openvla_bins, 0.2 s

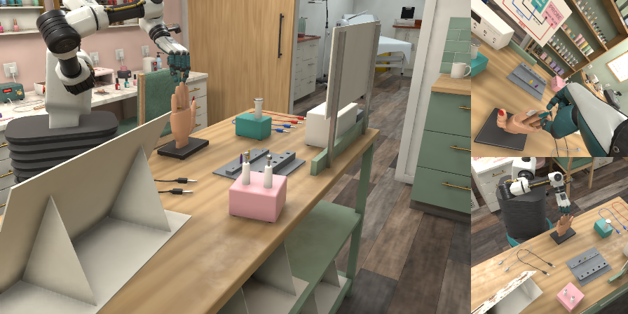R -184 -261 1301, 3 97 22, 79 11 -60, 11, tips 15 28 124, 15 65 125, 7 44 66, -10 41 59, -22 41 54. Base. Camera 503, 1 -93 -38

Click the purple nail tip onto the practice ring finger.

128 128 128 128 128 128 28 128 129 128 128 127 128 128 126 128 128 128 130 128 127 130 128 128 128
